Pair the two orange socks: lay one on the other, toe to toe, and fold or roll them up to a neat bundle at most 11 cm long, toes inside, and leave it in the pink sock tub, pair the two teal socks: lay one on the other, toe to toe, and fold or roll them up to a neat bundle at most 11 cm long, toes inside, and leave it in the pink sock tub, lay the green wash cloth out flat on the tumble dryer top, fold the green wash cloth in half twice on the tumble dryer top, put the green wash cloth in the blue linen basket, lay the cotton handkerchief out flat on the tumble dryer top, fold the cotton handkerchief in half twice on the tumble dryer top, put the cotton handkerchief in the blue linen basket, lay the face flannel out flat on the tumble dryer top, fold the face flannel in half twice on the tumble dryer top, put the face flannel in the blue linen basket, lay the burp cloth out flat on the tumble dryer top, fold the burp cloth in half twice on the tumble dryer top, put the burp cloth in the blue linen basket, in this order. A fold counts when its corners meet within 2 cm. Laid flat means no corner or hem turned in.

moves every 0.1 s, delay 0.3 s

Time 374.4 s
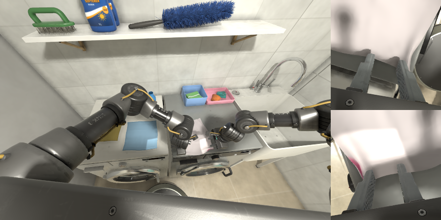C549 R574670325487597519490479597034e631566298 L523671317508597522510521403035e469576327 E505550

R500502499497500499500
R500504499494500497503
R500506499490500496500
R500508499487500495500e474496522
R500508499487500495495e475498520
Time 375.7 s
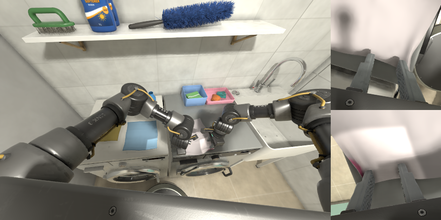C549 R574676325497600496489503599042e619566308 L523671317508597522510521403035e469576327 E505550

R500501497
R500501497500500500497
hold
R500501499503500500500
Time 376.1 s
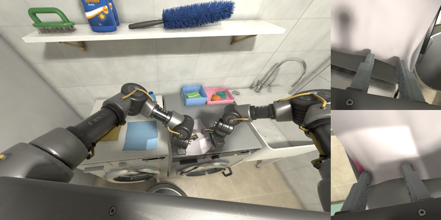C549 R574676324497600496489503599047e619566308 L523671317508597522510521403035e469576327 E505550

R500501499505500501500
R501501499504500501500
R501500500
R500496500501500500506
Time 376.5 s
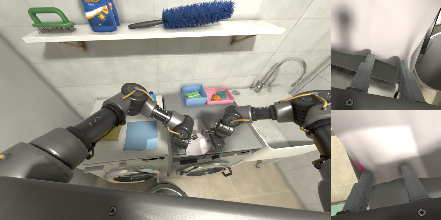C549 R574676323497600499489500599044e620566307 L523671317508597522510521403035e469576327 E505550

R500490501
R500487502
R500488501500500500497
R499493501
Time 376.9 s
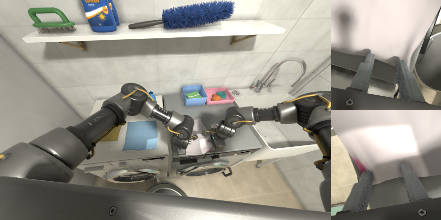C549 R574675323496600502489497599046e622566306 L523671317508597522510521403035e469576327 E505550

R499497501
hold
R500500500
hold
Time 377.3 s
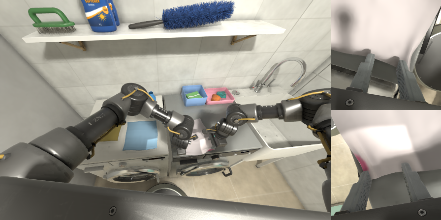C549 R574671324496600503489497599047e623563306 L523670317508597522510521403035e469576328 E505550

hold
R499497502500500500503 L499497503
R498493507500500500496 L498493508499500500500
R496487515 L497487516497500500500
R495483522499500501493 L497482523495500500500
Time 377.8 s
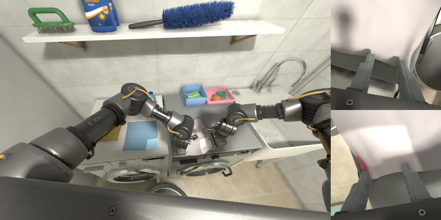C549 R574671323496600502489497599047e623563306 L523670317508597522510521403035e469576327 E505550

R494481530499500502500e489484509 L496481532494500499500e482480510
R493484536499500502497 L495483538494500499500
R493489540 L494489541494500499500
R493495542499500501500 L495495543494500500503
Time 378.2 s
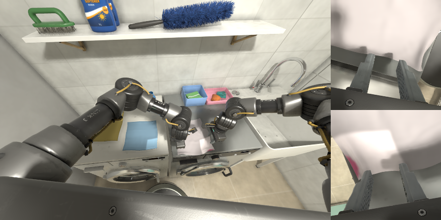C549 R573665331495600502489498599040e621560308 L522665325508598517510516402035e465572330 E505550

R494499544 L496500544495500500500
R494503544499500500496 L496503544495500501497
R494506544499500500500 L495507544496500501500
R494508543499500500500 L496509542496500501500
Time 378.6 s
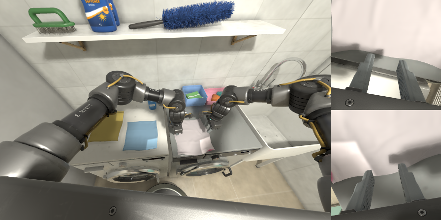C549 R570662348493600500489499599037e614557313 L520661342509599508510507401038e459566333 E505550

R495509539 L496511538497500501500
R496509534500500499500 L497510532498499501500
R498507524500500499500 L497508523499499501500
R499504515500500500503 L499504514500500500500
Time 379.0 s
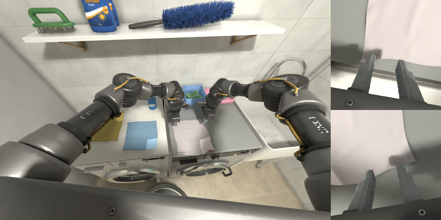C550 R568664366493600498489501599033e598561319 L518664360508600501510500400033e464568331 E505550

R500502506 L499501506
L500500502
R500500500500500499496
hold
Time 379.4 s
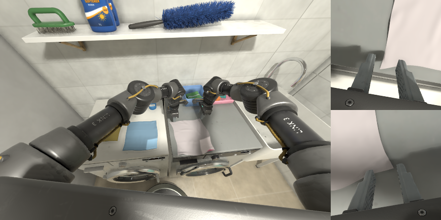C550 R567667375493600497489502599034e583567322 L517667369507600499510498401033e476572325 E505550

hold
hold
hold
R499502499 L499502499
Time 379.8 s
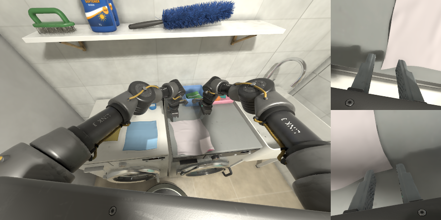C549 R567667375494600497489502599032e582567323 L517667369507600499510499401033e476572325 E505550

R499504499500498500500 L498504498499500500503
R498507499500495499503 L496508497499500501500
R498510499500493499497 L495510496499500501497
R497512498499491499500 L495512495499500501500e501507499
R498513498499490498496e484516499 L495513495498500502494e505507495
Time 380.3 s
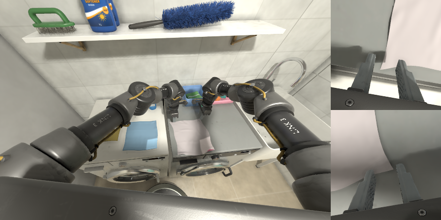C549 R566668375494600497487502599032e582568323 L516668369507600499510498401036e476573325 E505550

R498513498499490498506e484517498 L497513496e511511491
R499513498499492498500e485514498 L499512498499500501500e513513488
R500509500500496499500e489509498 L500509499e510511491
R500506500e495507499 L500506500
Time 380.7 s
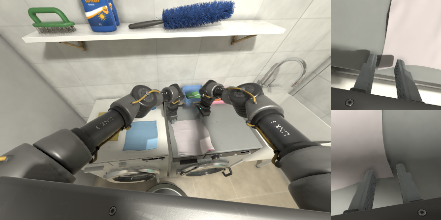C549 R566673374496600495474504597032e577572322 L514673367504600496510496401029e477576324 E505550

R500502500
hold
hold
R500501499500500500497 L500501499500500500497
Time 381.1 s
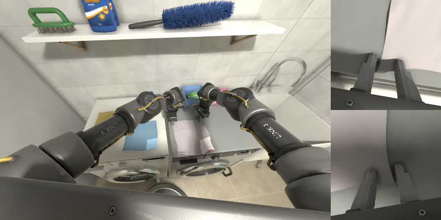C549 R565676374498600495469504595028e572576322 L514676367504600496510496401029e481580320 E505550

R500501498 L500501498
R500501497 L500501497
R501501497499500500497 L500501496
R501501496 L500500496500500500497
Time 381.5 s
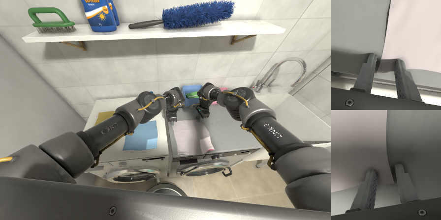C549 R565676374498600495469504595029e572576322 L514676367504600496510496401029e481580320 E505550

R501501497500500500497 L500500496
R501501496 L500500498500500500497
R501501497500500500497 L501500498
R502500497 L501501497500500500497
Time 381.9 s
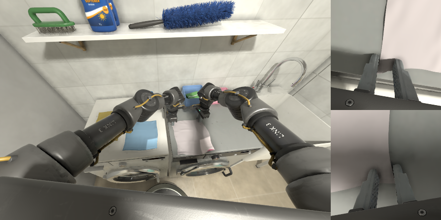C549 R566676373498600495469504595021e574576322 L514676365504600496510496401023e479579322 E505550

R502501498500500500497 L500501497
R501501498 L499500498499500500497
R500500498500500500497 L500500498
L500501499500500500497
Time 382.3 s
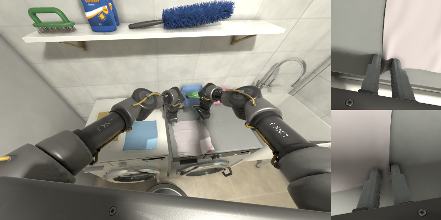C549 R566676372498600495469504595014e576575322 L514676364504600497510496401017e478579323 E505550

R501501500500500500497
L500501500500500500497
R500501500500500500497
L500501500500500500497
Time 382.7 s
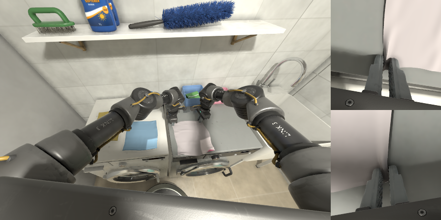C549 R566676371498600495469504595007e578574322 L514676363504600496510496401011e477578323 E505550

hold
hold
hold
R501499501 L500498501
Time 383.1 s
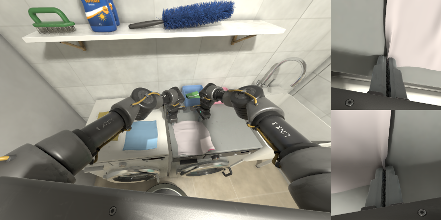C549 R566676371498600495469504595003e578574322 L514676363504600496510496401003e477578323 E505550

R501496503 L500497503500499500507
R502496509 L501497509
R502495514 L502496514e523506485
R501491512501501501500 L503490513502500500500e512497494
R502485508502501501500 L502485508503500500500e495487507
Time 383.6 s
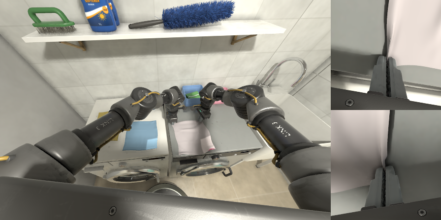C549 R566675372498600495469504595003e578574322 L514675364504600496511495401003e477578323 E505550

R503482500503502501500 L501482500503500499500
R502479493503502502500 L502479493504500499500
R503479489504503503500 L503478488505500499500
R503481485505503503500 L504481484505500499500
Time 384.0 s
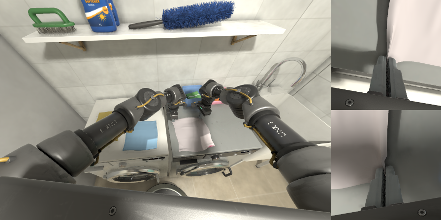C549 R567671376497600497470502595003e574574322 L515671368504600498511498401003e481577321 E505550

R504484481506503504500 L504484481506499499500
R504486480506503504500 L504487479506499499500
R504490479505503503500 L505489478505500499500
R504492479504503503500 L505492478505500499500
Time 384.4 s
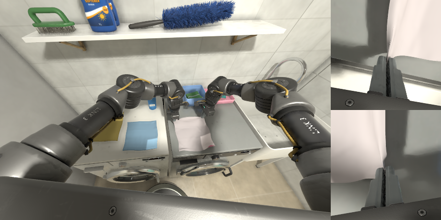C549 R568663371494600503474495596003e594564320 L517663363506600506511505401003e467568330 E505550

R504494478504503503500 L504495478505500499500
R505495477505502503500 L504496476505500499500
R505496477505502503500 L505496476505500499500
R505497477504503502500 L505497476505499500500
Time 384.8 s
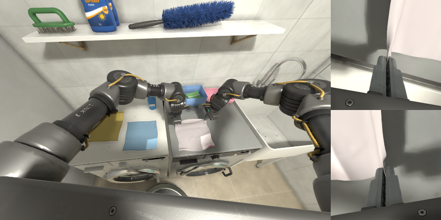C549 R570659362489599511479487597003e611561314 L519659354507599515512514402003e460565332 E505550

R505499477504503502500 L505499476505499500500
R504500477504502503500 L505500476505500500500
R505502477504502503500 L505502476505500499500
R505503478505502502500 L505503477505500499500e512503496
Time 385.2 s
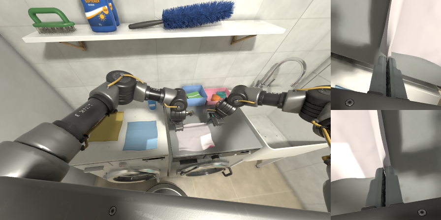C549 R572657353487597519483479596003e622561306 L521657344508597522513521403003e459566333 E505550

R505505477505503502500e517505482 L505505477505500500500e515504495
R504507478505503502500 L505506478505500500500e516506494
R504509479505502502500 L504509478505500500500e518508492
R504510480505502502500 L504510478505500499500e521504491
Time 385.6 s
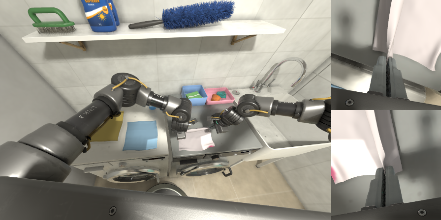C549 R574658343484595526487472595003e632563298 L523658334509595529513528405003e463567331 E505550

R504510482505502502500 L504510481505500499500e522500491
R503510485505502502500 L503509485505500500500e520502491
R502508490 L502508490504500500500e514504493
R501505494502501501500 L501506495
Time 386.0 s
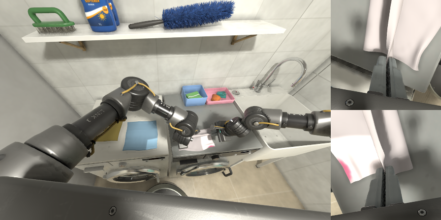C549 R576662334483593533492465593003e638566290 L525662325510593536514535407003e471569328 E505550

L500503498
R499501500
hold
hold
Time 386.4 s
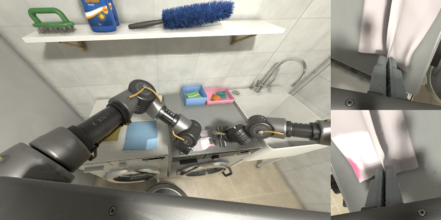C549 R577665331482591538494461592003e642570285 L526665322510591541514539409003e477571325 E505550

R500500499
R500499500 L499499501
R499498502 L499497503
R499495506499501500500 L499494507499500500500
R498491510497501499500 L499491511498500500500
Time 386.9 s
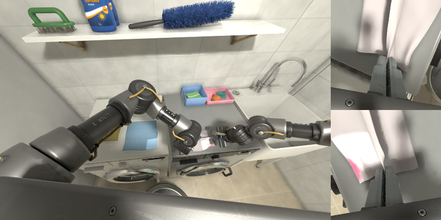C549 R577665331481591538494461592003e642570285 L526665322510591540514539409003e477571325 E505550

R498488514496501499500 L498489515497499500500
R497486517496502499500 L497488519496499500500
R496487519496502498500 L497488521495499500500
R496489521496502498500 L497488523495499500500
